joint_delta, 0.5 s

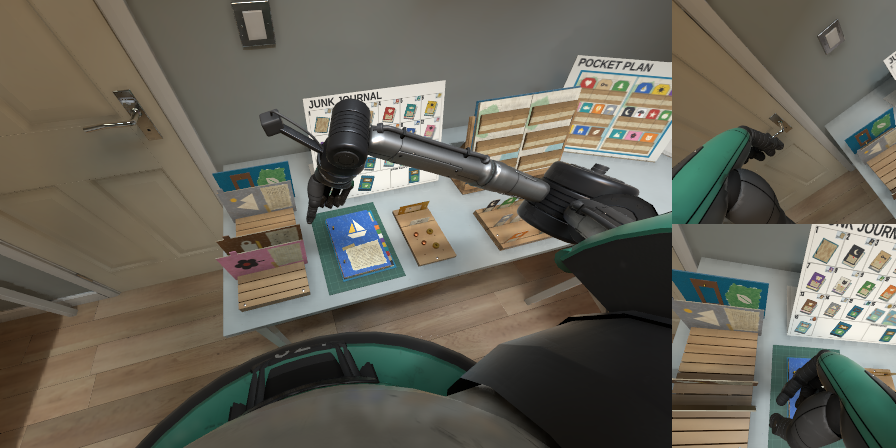R joints 52 41 -61 126 50 -95 101, 374 -44 187, -24 39 -89, 85 -35 -39, 2, tips 15 35 124, 16 59 125, 6 43 74, -10 40 66, -21 39 60. L joints 104 70 -57 116 86 -102 43, 407 274 507, 0 0 -100, -100 0 0, 96, tips 15 12 123, 21 -106 124, 4 -106 125, -13 -107 122, -28 -104 102. Torso joints 358. Base. Head -14 54. Camera 83 -18 578, 54 -14 -83, -25 -97 1

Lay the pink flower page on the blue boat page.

R577363356477345445460501t500500500i500500500m500500500r500500500l500500500 L501499501498501499500500 T499 B500500500
